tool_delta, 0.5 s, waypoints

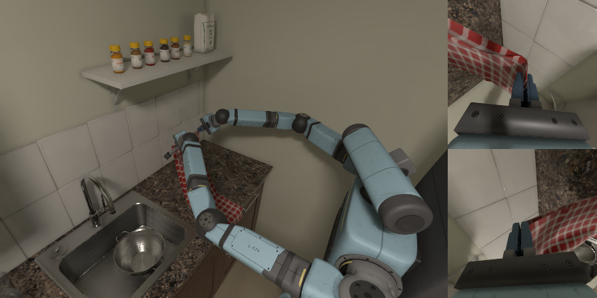R -89 619 1146, -64 65 41, 55 76 -35, 3. L -185 622 998, -40 52 76, -48 -82 31, 3. Camera 1921, 3 54 84, 100 -6 0

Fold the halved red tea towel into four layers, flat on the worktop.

R500502501501500500498 L500498501500500500497
